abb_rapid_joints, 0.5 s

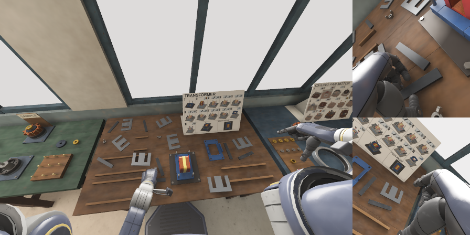R joints 98 44 -31 110 67 -113 -29, 284 -485 1118, 0 0 -100, 100 8 0, 72, tips 15 -12 123, 15 105 124, 6 43 74, -10 40 66, -21 39 60. L joints 8 -36 -25 108 -27 -39 20, 284 93 802, 0 0 -100, -100 6 0, 16, tips 17 -25 106, 17 -69 108, 7 -44 74, -10 -40 66, -21 -39 59. Torso joints 679. Base. Camera 108 -10 1540, 65 -7 -76, -10 -99 0
T_ROB_R: MoveAbsJ [98.4,44.1,-31.3,109.9,66.7,-113.5,-28.7], vmax, fine, tool0;
T_ROB_R: g_MoveTo 71.7;
T_ROB_R: Set_thumb [15.3,-12.4,123.0];
T_ROB_R: Set_index [15.4,105.2,123.9];
T_ROB_R: Set_middle [6.0,43.4,74.3];
T_ROB_R: Set_ring [-9.8,40.1,65.9];
T_ROB_R: Set_little [-21.2,38.9,59.7];
T_ROB_L: MoveAbsJ [8.3,-36.5,-24.5,107.7,-27.2,-38.8,19.9], vmax, fine, tool0;
T_ROB_L: g_MoveTo 16.1;
T_ROB_L: Set_thumb [16.7,-25.3,106.4];
T_ROB_L: Set_index [17.1,-69.1,108.1];
T_ROB_L: Set_middle [6.6,-43.7,73.9];
T_ROB_L: Set_ring [-10.4,-39.9,66.1];
T_ROB_L: Set_little [-21.0,-39.3,59.3];
Set_torso [679.2];
Set_base [0.0,0.0,0.0];

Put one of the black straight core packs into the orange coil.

T_ROB_R: g_MoveTo 71.5;
T_ROB_R: Set_thumb [15.4,-12.4,123.2];
T_ROB_R: Set_index [15.1,105.3,123.7];
T_ROB_R: Set_middle [5.9,43.0,75.1];
T_ROB_R: Set_ring [-9.7,40.2,66.5];
T_ROB_R: Set_little [-20.6,38.9,60.0];
T_ROB_L: MoveAbsJ [8.0,-36.5,-23.8,106.8,-26.5,-37.4,19.9], vmax, fine, tool0;
T_ROB_L: g_MoveTo 16.3;
T_ROB_L: Set_thumb [16.7,-25.1,106.4];
T_ROB_L: Set_index [17.0,-68.7,108.2];
T_ROB_L: Set_middle [6.6,-43.7,74.0];
T_ROB_L: Set_ring [-10.4,-39.8,66.2];
T_ROB_L: Set_little [-20.7,-39.4,59.4];
Set_base [0.1,0.0,0.0];
